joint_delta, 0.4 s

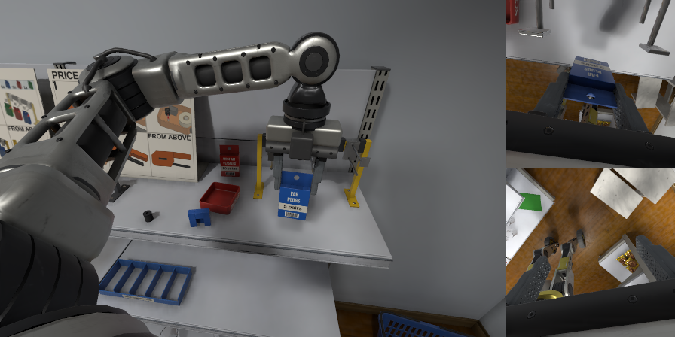R joints 134 67 -105 93 -71 115 -152, 388 -386 244, 0 0 -100, 0 -100 0, 110. L joints 109 51 -92 109 106 -98 87, 405 208 140, 0 0 -100, 47 -88 0, 55. Torso joints 483. Base. Head 41 32. Camera 108 58 378, 64 55 -53, 65 -76 0

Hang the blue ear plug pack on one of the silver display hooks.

R500498500500501500502500 L500502500502500501500493 B500500431
